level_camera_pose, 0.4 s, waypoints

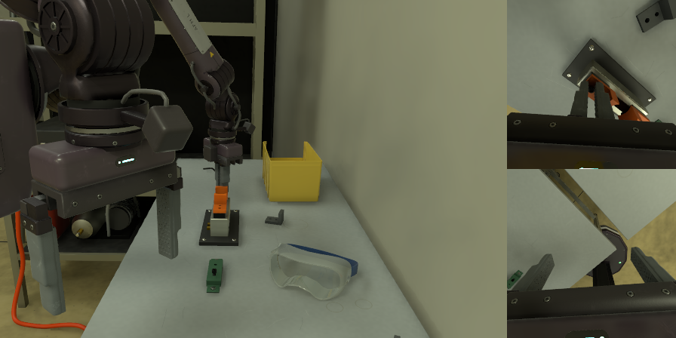R -120 205 347, 0 100 0, -62 0 -78, 110. L -71 371 1030, 0 100 1, 60 1 -80, 9. Base. Camera 460, 1 30 95, 100 -2 0
R470551337500600500438500422110 L482593507500600501560501420009 B500500500

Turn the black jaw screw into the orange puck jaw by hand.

L482593507500600501500501400007
